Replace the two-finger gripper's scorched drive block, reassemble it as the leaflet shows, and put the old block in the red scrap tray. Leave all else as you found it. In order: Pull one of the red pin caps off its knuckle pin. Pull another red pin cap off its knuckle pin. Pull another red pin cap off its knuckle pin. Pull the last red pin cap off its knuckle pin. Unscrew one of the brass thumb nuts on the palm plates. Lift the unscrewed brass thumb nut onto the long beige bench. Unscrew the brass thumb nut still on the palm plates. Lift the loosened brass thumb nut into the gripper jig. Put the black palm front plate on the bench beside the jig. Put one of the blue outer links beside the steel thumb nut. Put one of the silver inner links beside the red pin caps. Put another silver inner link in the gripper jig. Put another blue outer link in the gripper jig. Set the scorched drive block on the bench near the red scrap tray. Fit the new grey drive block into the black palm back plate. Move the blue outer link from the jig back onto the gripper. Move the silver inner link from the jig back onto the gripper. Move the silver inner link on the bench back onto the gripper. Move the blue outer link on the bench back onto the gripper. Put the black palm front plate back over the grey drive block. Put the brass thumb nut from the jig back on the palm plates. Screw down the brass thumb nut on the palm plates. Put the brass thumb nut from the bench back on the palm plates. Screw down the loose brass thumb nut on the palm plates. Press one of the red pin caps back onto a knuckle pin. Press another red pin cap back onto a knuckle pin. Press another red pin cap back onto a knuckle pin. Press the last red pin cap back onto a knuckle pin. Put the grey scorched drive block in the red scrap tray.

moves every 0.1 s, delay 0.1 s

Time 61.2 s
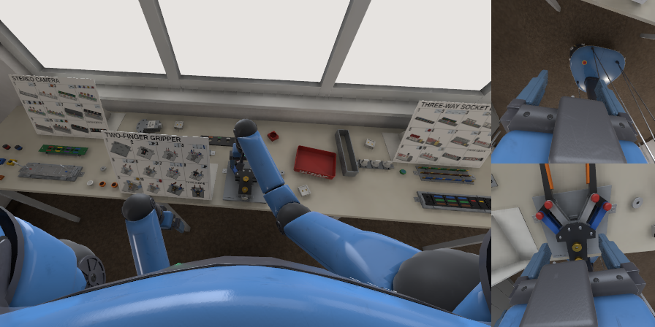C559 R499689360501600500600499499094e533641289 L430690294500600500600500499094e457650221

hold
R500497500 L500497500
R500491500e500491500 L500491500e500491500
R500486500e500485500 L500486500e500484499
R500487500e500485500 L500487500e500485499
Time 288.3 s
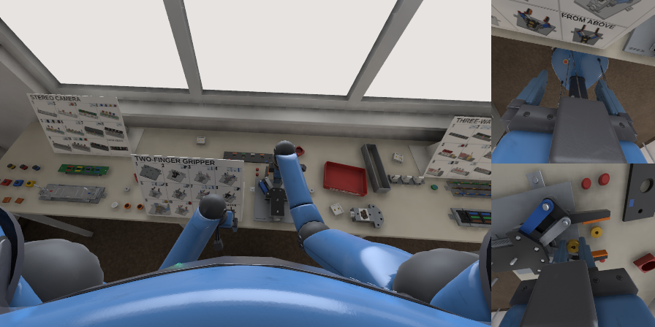C559 R536712357500600501505499600024e549649278 L477699298501600500600499494094e436653230

R499478496
R499485490500498500500
R500490483500496500500
R500494475499494500500
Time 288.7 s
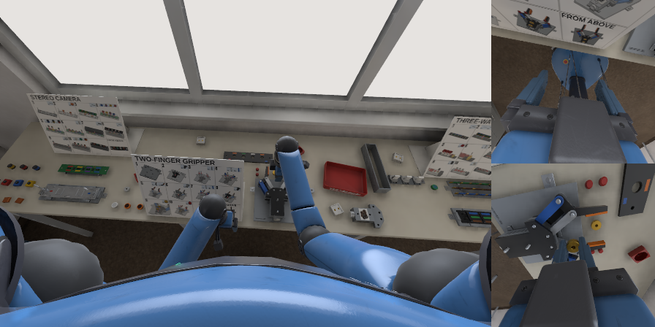C559 R535703354500600501502499600024e549650276 L477699298501600500600499494094e436653230

R499495468499492500500
R498497460500489500500
R497500455500487500500
R497502456500487500500
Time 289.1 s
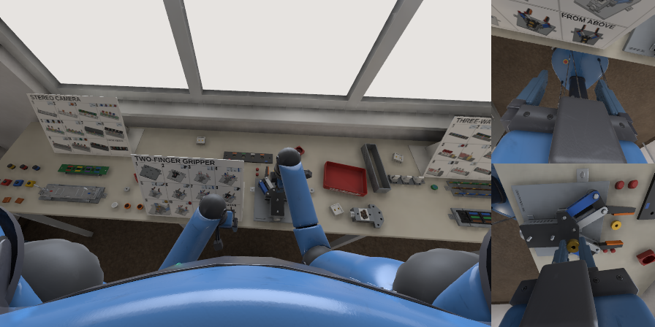C559 R535701338500600501488499599024e551653263 L477699298501600500600499494094e436653230

R497502459499489500500
R497503466499492500500
R498503474500495500500
R498504482500497501500
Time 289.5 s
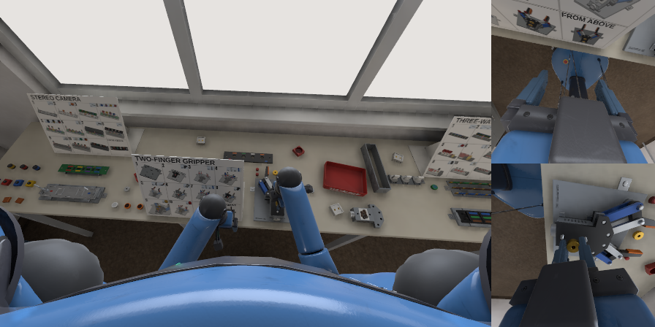C559 R534702322500600501473499596024e554655247 L477699298501600500600499494094e436653230

R498505489500498501500
R499504495
hold
hold
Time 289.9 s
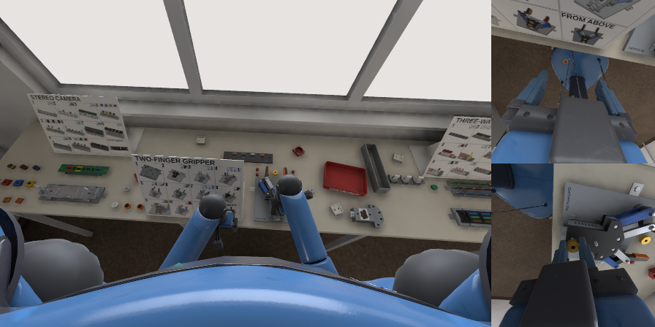C559 R533704317500600501470499596024e556655241 L477699298501600500600499494094e436653230

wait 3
R500501498
R501502498
R501503499
R501504500
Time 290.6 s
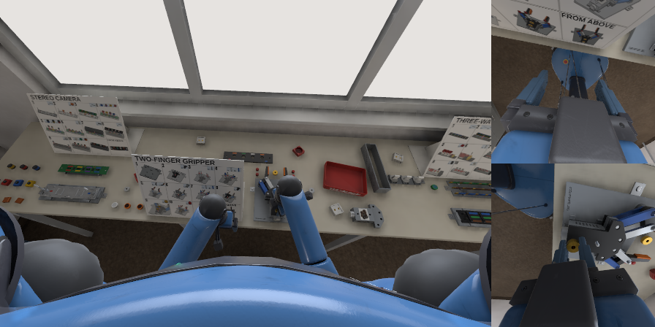C559 R533704317500600501471499596024e556655240 L477699298501600500600499494094e436653230

R500504499
R500504499499500499500
R501504500
R500503500
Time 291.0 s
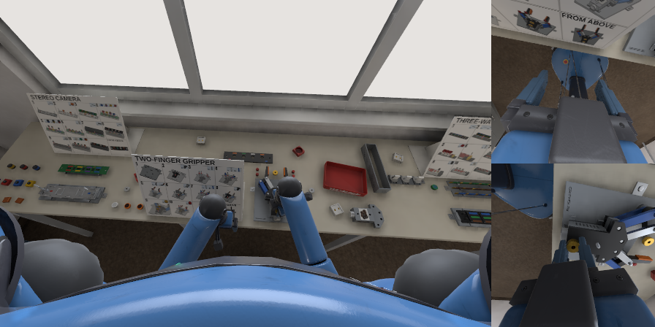C559 R534706317500600501471499596024e557655240 L477699298501600500600499494094e436653230

hold
R500500499
hold
hold
R500500499500522500500
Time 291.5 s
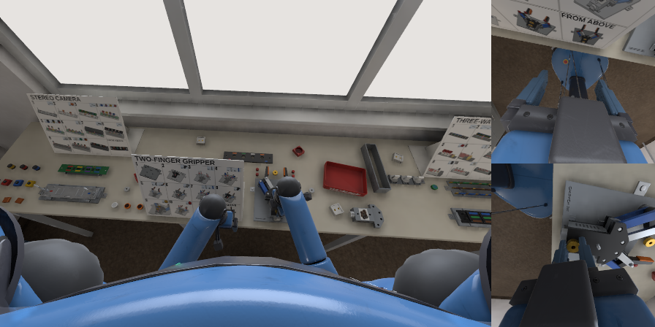C559 R533707317500600501470499596024e556655240 L477699298501600500600499494094e436653230

R499500500500545500500
R499500500500552500500
R500499500500552500500
R500499500500553500500
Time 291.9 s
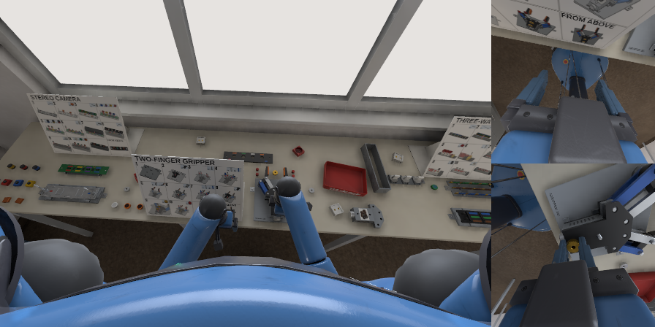C559 R533707317501600501524499597024e556655241 L477699298501600500600499494094e436653230

R500500500500553500500
R500500500500553500500
R500500500500553500500
R500499500500552500500
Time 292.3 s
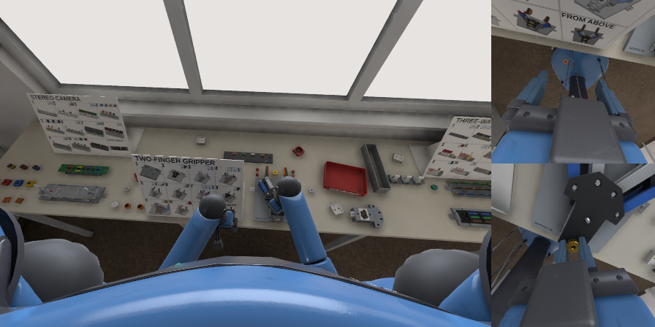C559 R534707316501600500587499550024e556655241 L477699298501600500600499494094e436653230

R501499500500552500500
R501499500500552500500
R500499500500553500500
R501499500500553500500
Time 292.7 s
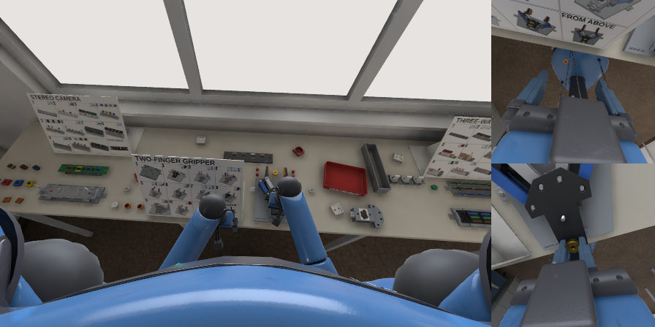C559 R533707316500600499596499472024e556655240 L477699298501600500600499494094e436653230

R501499500500553500500
R501499500500553500500
R501499500500552500500
R501499499500553500500
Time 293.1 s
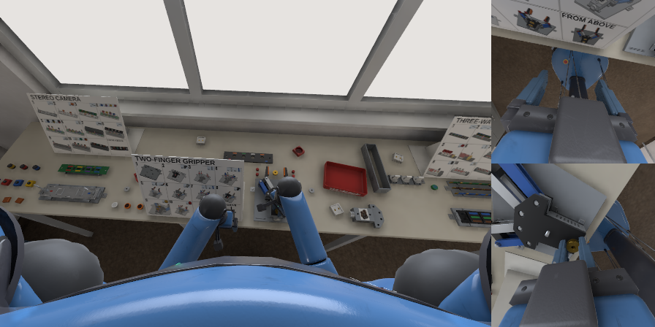C559 R533707316500600499546499411024e557655240 L477699298501600500600499494094e436653230

R501499499500553500500
R501499499500552500500
R501499499500553499514
R501499499500553500508
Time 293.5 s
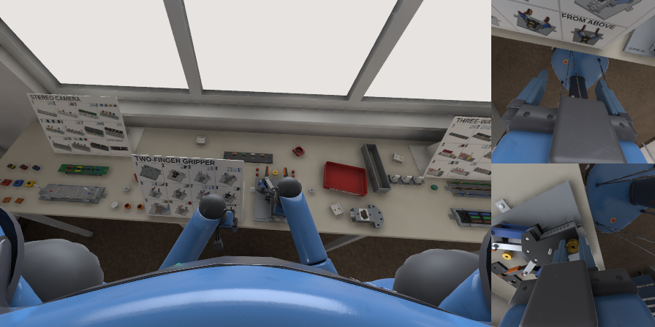C559 R532707316499600500468499405024e557655240 L477699298501600500600499494094e436653229

R501499499500549500500
R501499499500530500500
R500499500500506500500
R500500500500477500500
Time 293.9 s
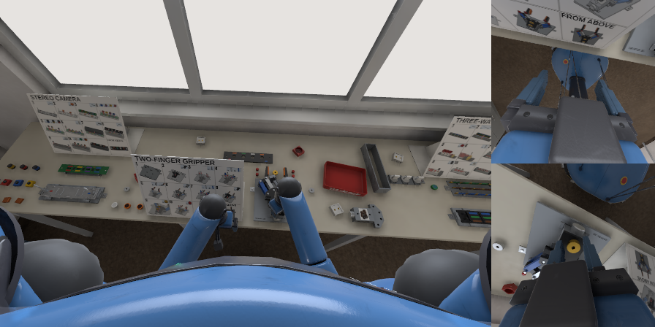C559 R533707317499600500416499446033e556655240 L477699298501600500600499494094e436653230

R500500500500453500500
R500500500500444500500
R500500500500443500500
R500500500500442500500
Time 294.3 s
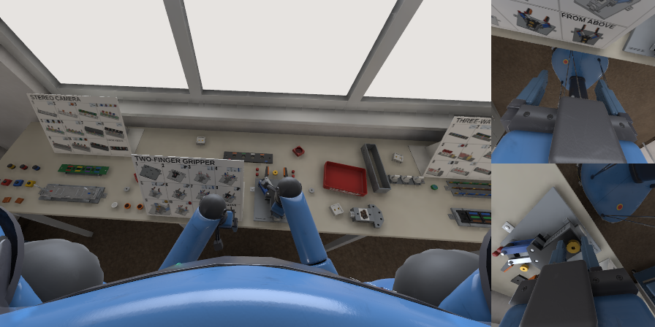C559 R533707316499600500459499409032e557655240 L477699298501600500600499494094e436653230

R500499500500442500500
R500499500500442500500
R500500500500443500500
R500500500500443500500
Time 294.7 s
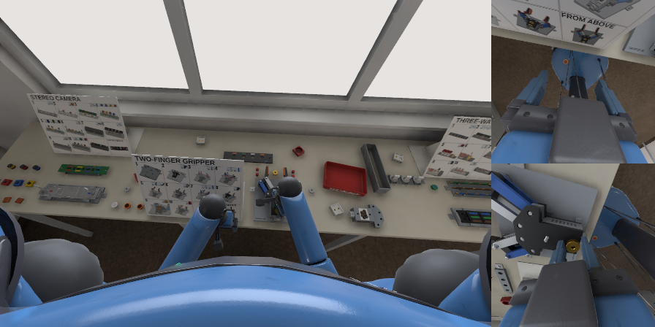C559 R533707316500600499545499411032e556655240 L477699298501600500600499494094e436653230

R500500500500442500500
R500500500500442500500
R500500500500443500500
R500499500500443500500
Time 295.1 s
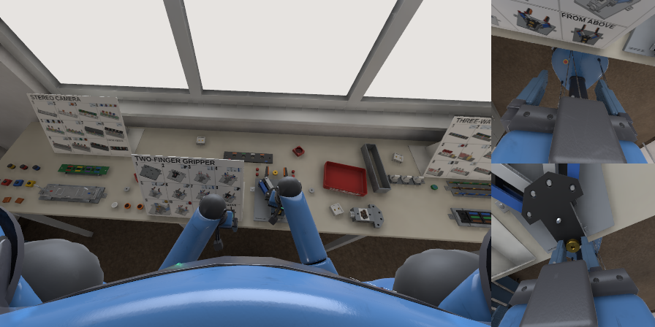C559 R533707316500600500598500479032e556655240 L477699298501600500600499494094e436653230

R500499500500442500500
R500500500500442500500
R500500500500443500500
R500500500500442500500
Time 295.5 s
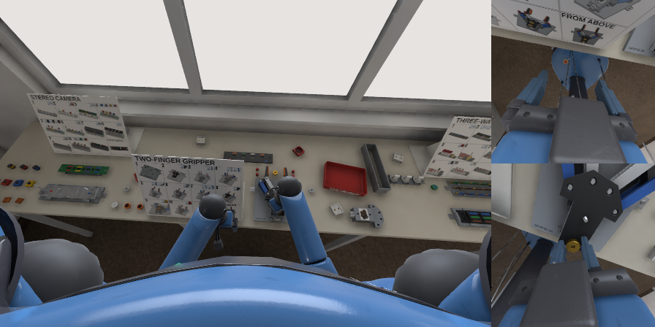C559 R534707316500600500578500562032e556655241 L477699298501600500600499494094e436653230

R500500499500442500500
R500500499500443500500
R500500500500443500500
R500500500500442500500
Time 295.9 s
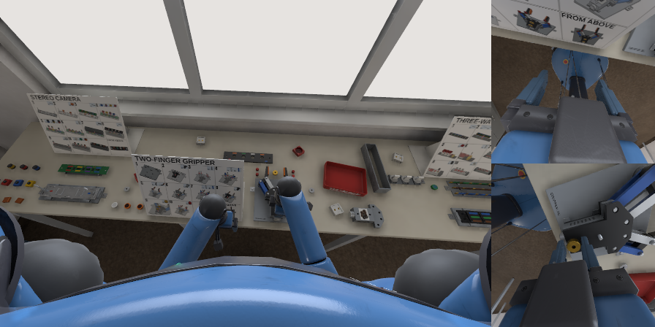C559 R534707317500600500502500600032e556655241 L477699298501600500600499494094e436653230

R500500500501442500500
R500500500501442500500
R500500500500443500500
R500500500500443500500
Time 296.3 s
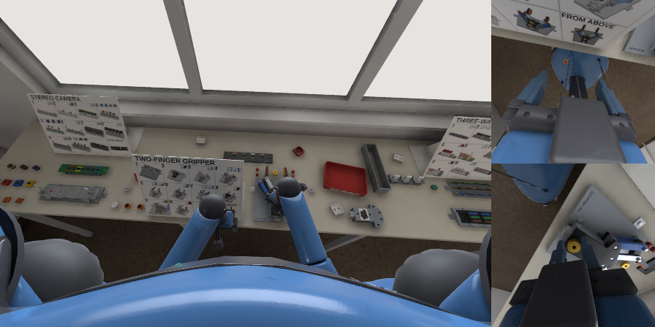C559 R533707317500600501423499564032e556655240 L477699298501600500600499494094e436653230

R500500500500446500486
R500500500500467500500
R500500500500489500500
hold
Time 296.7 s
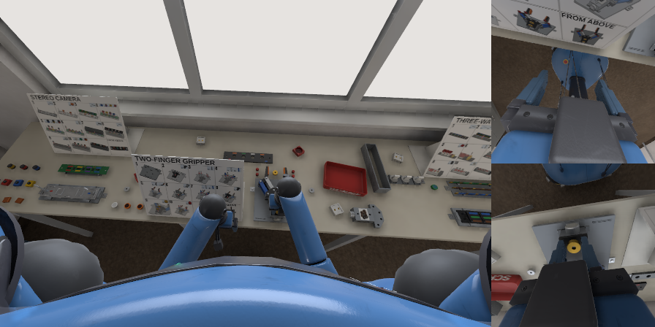C559 R533707317499600500400499498031e556655240 L477699298501600500600499494094e436653230

hold
hold
R500499500500500500492
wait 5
R501499499
hold
hold
R500498500500525500500
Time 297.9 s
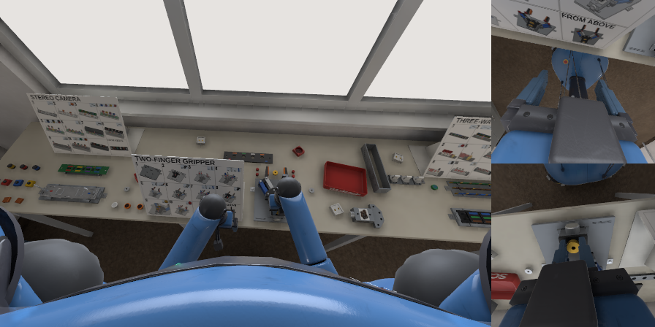C559 R533707317499600500400499496024e557655240 L477699298501600500600499494094e436653230

R500498500500549500500
R500499500500557500500
R501499500500558500500
R501499500500558500500
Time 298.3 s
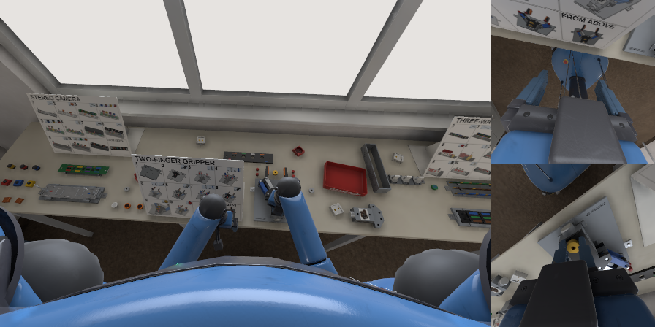C559 R533707317499600500415499552024e556655240 L477699298501600500600499494094e436653230

R501499500500558500500
R501499500500557500500
R501499500500557500500
R501499499500558500500
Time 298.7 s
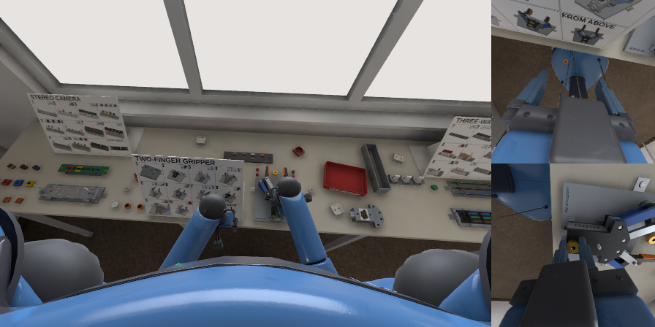C559 R533707317500600501487499599024e557655240 L478699298501600500600499494094e437653230

R501498499500558500500
R501498499500557500500
R500499499500558500500
R500499499500558500500
